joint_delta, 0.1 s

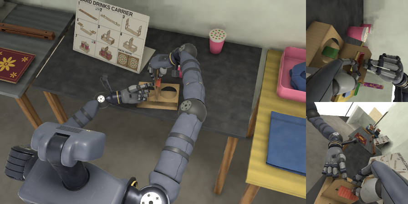R joints 101 8 -122 35 -12 71 98, 670 -22 971, 0 18 -98, -3 98 18, 0, tips 13 39 123, 24 50 124, 9 53 125, -10 43 56, -22 42 51. L joints 30 20 -33 89 101 -32 79, 606 -16 963, 6 -86 50, -72 31 62, 0, tips 32 -78 95, 32 -107 122, 5 -40 64, -10 -38 59, -22 -38 54. Torso joints 620. Base. Camera -233 -377 2104, 55 23 -81, 33 -94 -4

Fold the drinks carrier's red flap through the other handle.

R489495500493500501496500t506529486i497489495m496486493r500500500l501499501 L557551441526409492612500t500500500i499513503m500500500r500500500l500500500 B500500500
